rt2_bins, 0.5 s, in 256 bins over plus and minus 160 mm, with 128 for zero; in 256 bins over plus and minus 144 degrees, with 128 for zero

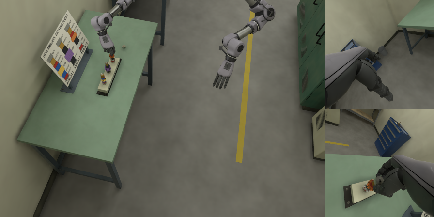R 462 -343 160, -1 -1 -100, 48 88 -1, 22, tips 15 28 124, 22 65 126, 5 65 125, -11 40 60, -27 38 55. L 408 432 305, 0 0 -100, -100 0 0, 96, tips 15 12 123, 26 -105 124, 5 -106 125, -16 -106 122, -40 -102 103. Base. Camera 1473 570 1677, -45 -21 -87, -48 88 3

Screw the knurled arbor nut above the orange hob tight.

0 129 128 128 128 128 76 235 128 128 128 128 128 128 128 128 128 128 129 127 128 129 126 128 128 128 128 128 128 0 128 128 128 128 128 128 128 128 128 128 128 128 128 128 128 128 128 128
